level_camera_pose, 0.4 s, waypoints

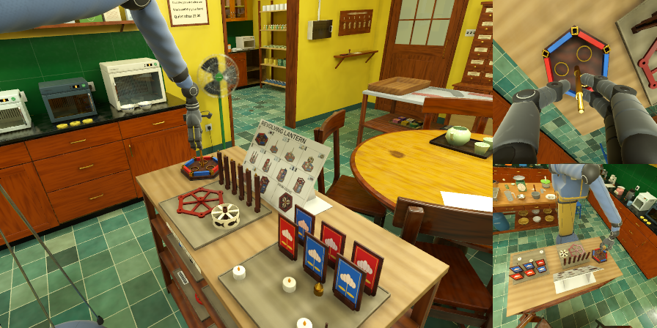R -261 539 1291, 1 100 0, -5 0 -100, 16, tips 0 -20 177, 15 19 178, -15 18 178. Base. Camera 679, -2 45 89, 100 5 0
R435635573501600500495500400016t500500500i500500500m500500500 B500500500

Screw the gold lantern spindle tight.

R435635571501600500566499425012t500503500i500497500m500497500
